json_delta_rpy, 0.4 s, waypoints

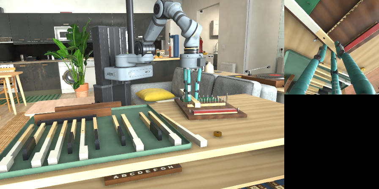R 613 -84 76, 0 0 -100, 68 73 0, 34. Base. Camera 1138 -908 303, -70 68 -21, 70 71 -4

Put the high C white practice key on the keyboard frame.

{"arm": {"position": {"x": -0.8, "y": -0.1, "z": -3.7}, "rotation": {"roll": -1.1, "pitch": -1.0, "yaw": -0.4}, "grip": 0.20}, "base": {"forward": -0.1, "left": -0.1, "turn_left": 0.0}}
